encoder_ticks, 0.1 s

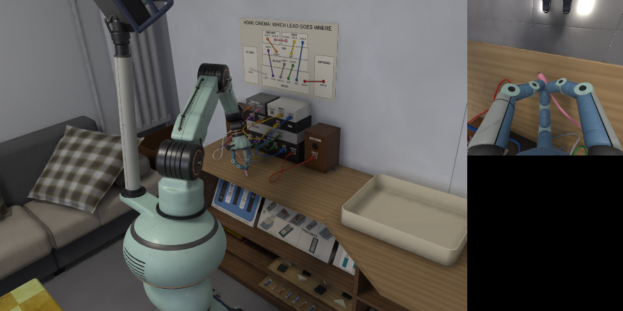R joints -28 51 81 -19 58 -26, 462 201 52, -13 -32 -94, 37 86 -34, 2, tips 0 -9 145, 8 5 139, -8 4 139. Torso joints 277. Base. Camera -662 -915 923, 61 65 -45, 70 -71 -7
1729,2633,2974,1830,2704,1756,2,0,-9,145,8,5,139,-8,4,139,277,0,0,2048

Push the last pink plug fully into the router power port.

1725,2626,2983,1827,2702,1753,0,0,-9,146,-1,1,133,1,1,133,277,0,0,2048
